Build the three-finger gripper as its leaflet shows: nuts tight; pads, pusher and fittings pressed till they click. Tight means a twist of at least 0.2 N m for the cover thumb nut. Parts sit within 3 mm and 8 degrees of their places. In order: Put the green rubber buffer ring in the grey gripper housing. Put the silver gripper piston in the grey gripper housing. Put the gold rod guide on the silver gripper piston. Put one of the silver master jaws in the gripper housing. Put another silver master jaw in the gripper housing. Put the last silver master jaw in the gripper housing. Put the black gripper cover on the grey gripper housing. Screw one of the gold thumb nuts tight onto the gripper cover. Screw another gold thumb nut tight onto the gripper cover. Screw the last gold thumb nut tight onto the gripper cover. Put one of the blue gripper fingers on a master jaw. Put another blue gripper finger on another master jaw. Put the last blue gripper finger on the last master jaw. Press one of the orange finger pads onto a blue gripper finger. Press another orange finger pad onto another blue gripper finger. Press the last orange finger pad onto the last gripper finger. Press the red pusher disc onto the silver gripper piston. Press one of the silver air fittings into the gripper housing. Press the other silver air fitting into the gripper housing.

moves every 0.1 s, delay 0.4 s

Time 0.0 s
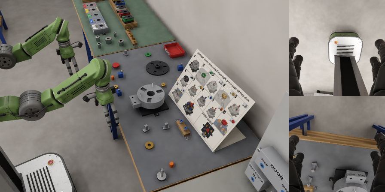C544 R454719452500600500449500586126t518426647i518574647m482574647r482426647e386684429 L395719534500600500550500414126t518574647i518426647m482426647r482574647e327684511

R499499500 L499499500
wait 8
R499499499 L499500500500499500500t500499500i500501500m500501500r500499500
R499499493 L501501501500495500500t500494500i500506500m500506500r500494500
R500500486500499500500 L503501503500489500500t500488500i500512500m500512500r500488500
R501501475500498500500 L506501506500482500500t500488500i500512500m500512500r500488500
R503502466500498500500 L508502508500476500500t500491500i500511500m500511500r500489500
R503503457500498500500 L509502509500473499500t500494500i500511500m500511500r500489500
R503503452500497500500 L508501508500473499500t500495500i500511500m500511500r500489500
R501501454500497500500 L506500507501478500500t500495500i500511500m500511500r500489500
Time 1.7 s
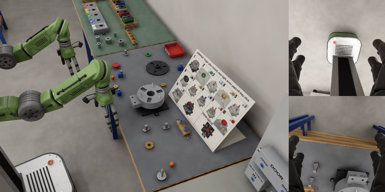C544 R454719450500600500449500586126t518426647i518574647m482574647r482426647e386684428 L396720534500600500554500416125t518570647i518430647m482430647r482570647e328684512

R501498460499498499500 L504499505501485500500t500494500i500511498m500511498r500489498
R500498471499498499500 Lt500493500i500511494m500511494r500489494
R500500481 L499500501500498499500t500492500i500512489m500512489r500488489
R499500491 Lt500491499i500513486m500513486r500487486
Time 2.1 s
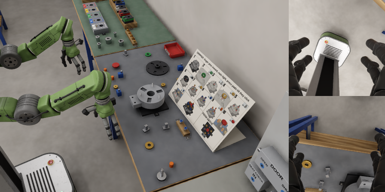C544 R456721433500600501446499584126t518426647i518574647m482574647r482426647e385684423 L400721538500600499582500443095t518557647i518446647m482446647r482554647e332686514

R499500497 Lt500491495i500510489m500510489r500490489
L499499500t500491492i500503494m500503494r500497494
Lt500491488i500502498m500502498r500498498
Lt500489488
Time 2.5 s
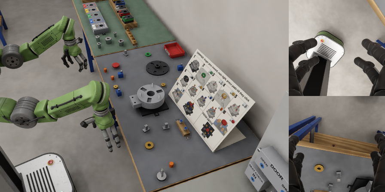C544 R457721420501600501443499582126t518426647i518574647m482574647r482426647e384684419 L401721539500600500589500455073t518549647i518461642m482461642r482539642e334686514

Lt500488497i500510497m500510497r500490497
R498498500 L498499500t500503504i500501500m500501500r500499500
Lt500502500
L498499500t500501495
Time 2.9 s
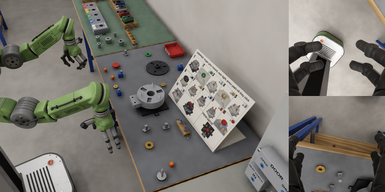C544 R457721419501600501443500582126t518426647i518574647m482574647r482426647e384684419 L401721539500600500589500455052t518537639i518469631m482469631r482531631e334686514

R498499500 Lt500496493
Lt500495498i500509497m500509497r500491497
Lt500490498i500518492m500518492r500482492
R499497500 L499497500t500498500i500501500m500501500r500499500
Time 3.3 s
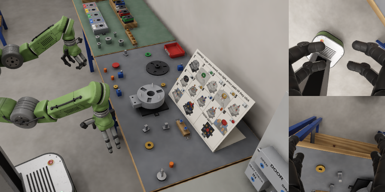C544 R457720419501600501443500582126t518426647i518574647m482574647r482426647e384684419 L401721539500600500589500455042t518532637i518474630m482474630r482526630e334686514

R499491500e501490500 L499491500t500502499i500493502m500493502r500507502e501489500
R499482500e501481500 L498483500t500505500e500481500
R499475500500500500500e501475500 L498475500i500493502m500493502r500507502e501475500
R498472500e502474500 L498472500e502474501
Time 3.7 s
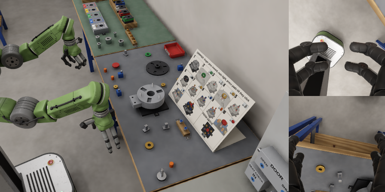C544 R457720419501600501443500582126t518426647i518574647m482574647r482426647e384684419 L401721539500600500589500455033t518527631i518478628m482478628r482522628e334686514

R498472500e501474500 L499472500e502473501
R499476500e501477500 L499476500e501476501
R499483500e501482500 L499484500e501482500
L499493500e501492500
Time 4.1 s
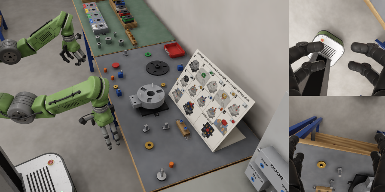C544 R457713419500600501443500582126t518426647i518574647m482574647r482426647e384677419 L401713539500600500589500455041t518529630i518472630m482472630r482528630e333679514

L499498500e501498501
Le501500501
R499498500e501499500 Le501499500
hold
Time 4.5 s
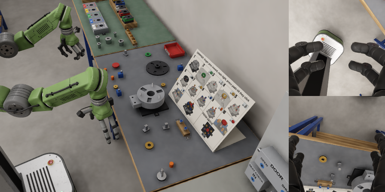C544 R457704419500600500443500582126t518426647i518574647m482574647r482426647e384667419 L401704539500600500589500455042t518529630i518471631m482471631r482529631e333669514

hold
B505500498
B513501496
B522502493
B531503490
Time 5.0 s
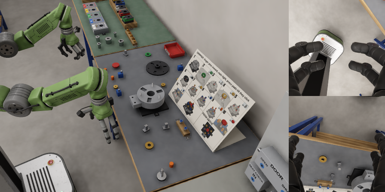C544 R457704419500600501443500582126t518426647i518574647m482574647r482426647e384667419 L401704539500600500589500455042t518529630i518471631m482471631r482529631e333669514

B539503487
B546503484
B551503483
B555504482
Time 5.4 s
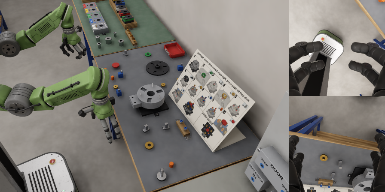C544 R459703419501600501444500583126t518426647i518574647m482574647r482426647e388667421 L403704540501600500589500454042t518529630i518471631m482471631r482529631e338669517

B557504481
B557504481
B555503482
B552503483
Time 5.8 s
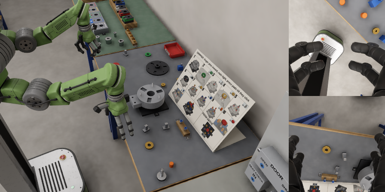C544 R474704424500600500448500585126t518426647i518574647m482574647r482426647e401667428 L425704547500600500587500450042t518529630i518471631m482471631r482529631e356669526

B547503484
B541503486
B534503489
B525502491
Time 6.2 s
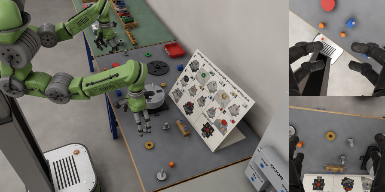C544 R490704428500600500452500588126t518426647i518574647m482574647r482426647e419667436 L446704553500600500584500446042t518529630i518471631m482471631r482529631e379669536

B516501494
hold
hold
hold
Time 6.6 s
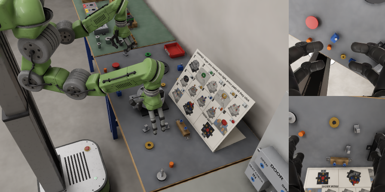C544 R505704431500600500456500590126t518426647i518574647m482574647r482426647e433667442 L467704558500600500582500443042t518529630i518471631m482471631r482529631e397669543

L501503506500501500500 B501500500
L506508513
L511515522500502500500e510503507
L514519527500504500500e511502509
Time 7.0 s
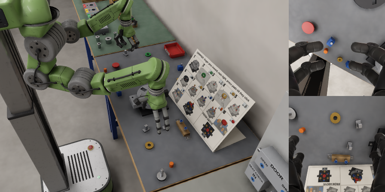C544 R509704431500600500457500590126t518426647i518574647m482574647r482426647e436667443 L473704559500600500581500442042t518529630i518471631m482471631r482529631e401669545

L517523533500505499500e515504513
L519525538500505499500
L519527539500505499500
L518527539501506499500
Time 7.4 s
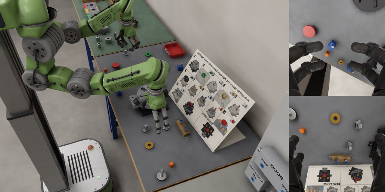C544 R509704431501600501457500590126t518426647i518574647m482574647r482426647e437667443 L474706562500600500581500441042t518529630i518471631m482471631r482529631e404670547

L519529539501506498500
L520528539501506498500
L521528538501506498500
L521528536501506498500
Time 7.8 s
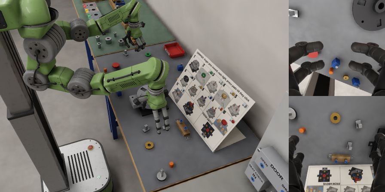C544 R509704431501600500457500590126t518426647i518574647m482574647r482426647e437667443 L483718578499600499576500435042t518529630i518471631m482471631r482529631e413671553

L518525533501505498500
L514521530501504498500
L510514523
L506509516501502499500
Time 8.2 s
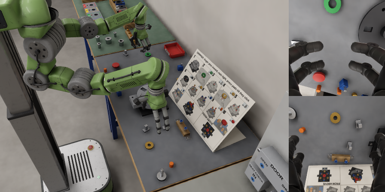C544 R509704431501600500457500590126t518426647i518574647m482574647r482426647e437667443 L491730594499600499570500428042t518529630i518471631m482471631r482529631e422672562

L503504508
hold
hold
hold
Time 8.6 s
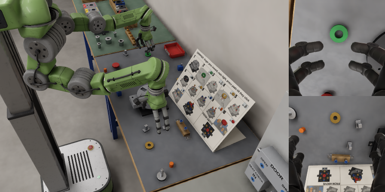C544 R509704431501600500457500590126t518426647i518574647m482574647r482426647e437667443 L497739606499600499565500424042t518529630i518471631m482471631r482529631e431668570

hold
L502502499
L505506499
L506512499
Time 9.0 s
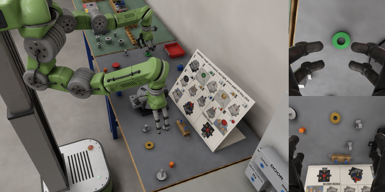C544 R509704431500600500457500590126t518426647i518574647m482574647r482426647e437667443 L499741609500600500564500424042t518529630i518471631m482471631r482529631e432667572

L505516498
L503517499500500499500
L501515500
L499512500
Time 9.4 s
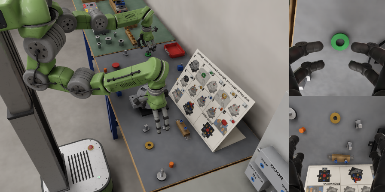C544 R509704431500600500457500590126t518426647i518574647m482574647r482426647e437667443 L500742609500600500565500424042t518529630i518471631m482471631r482529631e433667572

L498508500
L498504500
hold
hold
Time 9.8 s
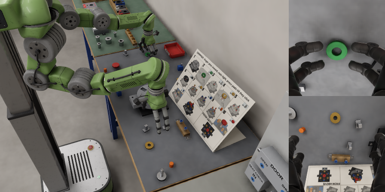C544 R509704431500600500457500590126t518426647i518574647m482574647r482426647e437667443 L502749609500600500564500424042t518529630i518471631m482471631r482529631e436666573

hold
hold
hold
L498498499
hold
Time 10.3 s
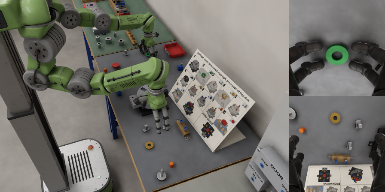C544 R509704431500600500457500590126t518426647i518574647m482574647r482426647e437667443 L502751609500600500565500424042t518529630i518471631m482471631r482529631e436666573

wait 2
Lt500493500i500505500m500505500r500495500
hold
Li500505500m500505500r500495500
Li500505500m500505500r500495500
Li500505500m500505500r500495500
Li500505500m500505500r500495500
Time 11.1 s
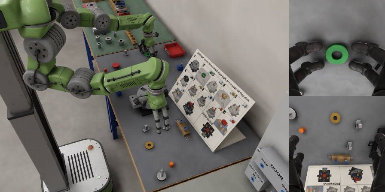C544 R509704431500600500457500590126t518426647i518574647m482574647r482426647e437667443 L502751609500600500564500424040t518528630i518472631m482472631r482528631e436667573

Lt500498500i500505500m500505500r500495500
Lt500497500i500505500m500505500r500495500
Lt500496500i500505500m500505500r500495500
Lt500496500i500500499m500501500r500500499
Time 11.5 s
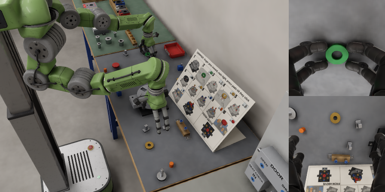C544 R509704431500600500457500590126t518426647i518574647m482574647r482426647e437667443 L502751609500600500564500424028t518522630i518478631m482478631r482522631e436667573

Lt500500499i500504498m500503498r500496498
Lt500498498i500507496m500507496r500493496
Lt500499498i500506497m500505497r500495498
Lt500499499i500505498
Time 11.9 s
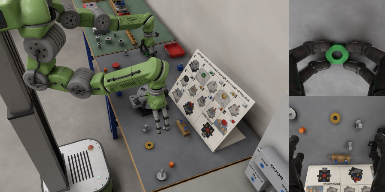C544 R509704431500600500457500590126t518426647i518574647m482574647r482426647e437667443 L502751609500600500564500424023t518520631i518481632m482482631r482519632e436667573

hold
hold
L499495499
L499490498t500498499
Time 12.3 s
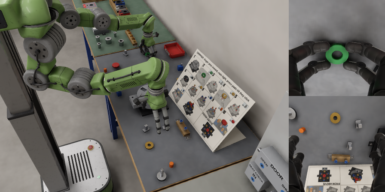C544 R509704431500600500457500590126t518426647i518574647m482574647r482426647e437667443 L502751609500600500564500424023t518520630i518481631m482482631r482519631e436667573

L500484491
L500481482500499500500i500505498
L501478469500498500500m500505498
L502478459i500506497m500506497r500493497
L501481451499498501500
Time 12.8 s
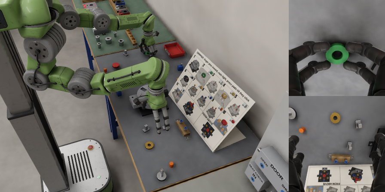C544 R509704431500600500457500590126t518426647i518574647m482574647r482426647e437667443 L502749608500600500564500424023t518520630i518481631m482482631r482519631e436667573

L500483448499497501500
L501486447i500506498
L502487447500497501500
L503488448
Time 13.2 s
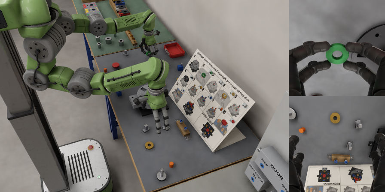C544 R509704431500600500457500590126t518426647i518574647m482574647r482426647e437667443 L503740595501600500566500425023t519520630i518481631m482482631r482519631e432670565

L503488449499497500500
L504487449499497500500
L504486448
L503485448499498500500
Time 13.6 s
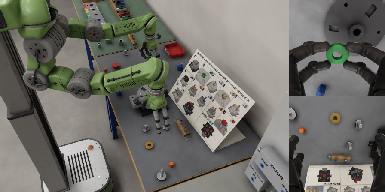C544 R509704431500600500457500590126t518426647i518574647m482574647r482426647e437667443 L505734573500600501569500428023t519520630i518482631m482482631r482519631e429673555

L502485448499497500500
L501486448500497500500
L501489448500498500500
L499490447499498500500
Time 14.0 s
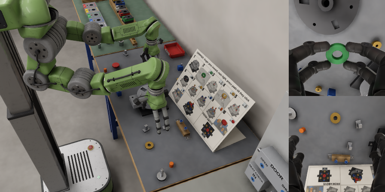C544 R509704431500600500457500590126t518426647i518574647m482574647r482426647e437667443 L507729551500600500571500430023t519520630i518482631m482482631r482519631e430672546

L497491448499497500500
L495493447
L493496448499498500500
L493497453499498500500
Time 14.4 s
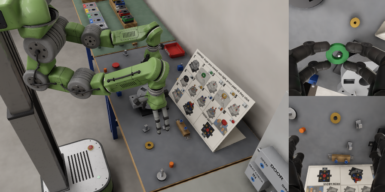C544 R509704431500600500457500590126t518426647i518574647m482574647r482426647e437667443 L508724532501600501574500432023t519520630i518482631m482482631r482519631e431671536

L494496461499498500500
L494498471
L495498481500499500500
L497499491
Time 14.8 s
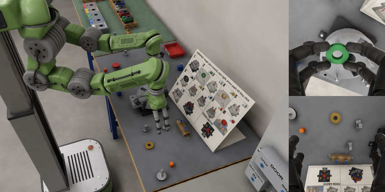C544 R509704431500600500457500590126t518426647i518574647m482574647r482426647e437667443 L507722510500600500576500435023t519520630i518482631m482482631r482519631e432669527

hold
L498499500499500500500
L498499501
L498500501
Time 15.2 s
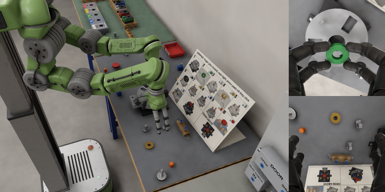C544 R509704431500600500457500590126t518426647i518574647m482574647r482426647e437667443 L505721496500600500577500437023t519520630i518482631m482482631r482519631e433668521

L498504502
L498509502
L498514503
L499516502
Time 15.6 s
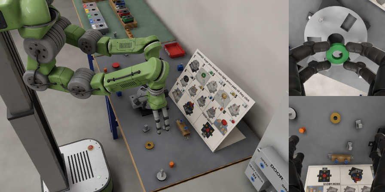C544 R509704431500600500457500590126t518426647i518574647m482574647r482426647e437667443 L505721496500600500578500437023t519520630i518482631m482482631r482519631e433668520

L499516502
L499515501
L499512501
L499509501
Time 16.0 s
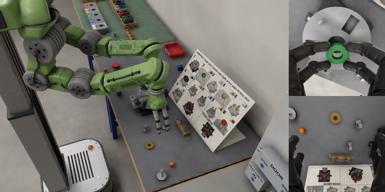C544 R509704431500600501457500590126t518426647i518574647m482574647r482426647e437667443 L505726496500600500578500437023t519520630i518482631m482482631r482519631e432670521

L499504501
hold
hold
L499500500
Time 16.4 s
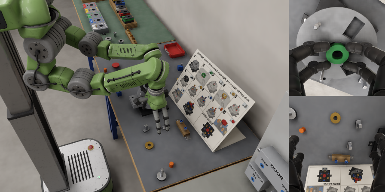C544 R509704431500600500457500590126t518426647i518574647m482574647r482426647e437667443 L505732496500600500578500437023t519520630i518482631m482482631r482519631e432672521

Li500505498m500504499r500495498
Lt500499499i500502499m500501499r500498499
Lt500501500i500499500m500499500r500501500
Lt500502500r500502500
Lt500503500i500498500m500498500r500503500
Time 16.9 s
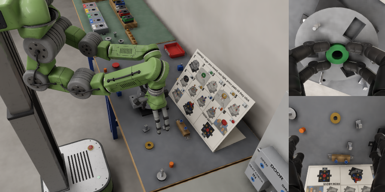C544 R509704431500600500457500590126t518426647i518574647m482574647r482426647e437667443 L505733496500600500578500437023t519520630i518481631m482482631r482519631e432673521

Lt500503500i500497500m500497500r500503500
Lt500504500i500495500m500495500r500504500
Lt500502500m500495500r500504500
hold
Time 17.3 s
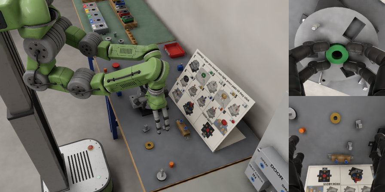C544 R509704431500600500457500590126t518426647i518574647m482574647r482426647e437667443 L505733496500600500578500437024t519521630i518481631m482482631r482519631e432673521

Lt500500501r500501500
hold
hold
hold
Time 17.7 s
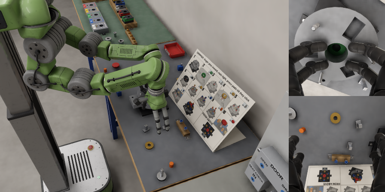C544 R509704431500600500457500590126t518426647i518574647m482574647r482426647e437667443 L506733496500600500578500437032t519525630i518477631m482477631r482524631e432673521

hold
hold
L499499502
hold
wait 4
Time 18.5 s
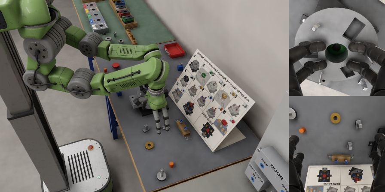C544 R509704431500600500457500590126t518426647i518574647m482574647r482426647e437667443 L506733497500600500578500437034t519525631i518475631m482475631r482525631e432673521

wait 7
R500503496t500505500i500495500m500495500r500505500 L498492502
R502507490t500511500i500489500m500489500r500511500 L497485504500498500500
R503512481t500512500i500489500m500489500r500511500 L494480513500494500500
R504516473t500510500i500489500m500489500r500511500 L490479525500490500500
R505520467t500507500i500489500m500489500r500511500 L485483540500486500500
R506522463t500505500i500489500m500489500r500511500 L482490550500483500500
R506524460499501499500t500505500i500489500m500489500r500511500 L482496555500481501500
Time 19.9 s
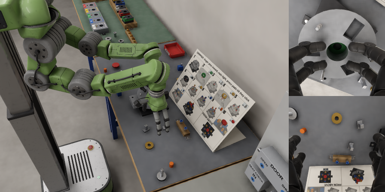C544 R510706429500600501457500590121t518431647i518569647m482569647r482431647e438668443 L505730497500600500578500438034t519525631i518475631m482475631r482525631e432672521

R507525459t500506500i500489500m500489500r500511500 L483500556500481501500
R508527459t500507499i500489495m500489495r500511495 L483500554500481501500
R508527460t500508500i500489491m500489491r500511491 L481500553501481501500
R507523465t500509499i500488485m500488485r500512485 L480499554501481501500
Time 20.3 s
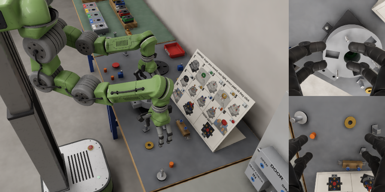C544 R513714416500600501457499590096t518443647i518555647m482555647r482445647e442672438 L500723511501600499588498453034t519525631i518475631m482475631r482525631e425675529

R505517472t500509496i500489488m500489488r500511488 L480500555501481501500
R503510480499501499500t500509492i500489492m500489492r500511492 L481499555500481501500
R501506486t500509489i500490497m500490497r500510497 L481498554500481501500
R500503494t500512488i500494499m500494499r500506499 L482499554500481501500
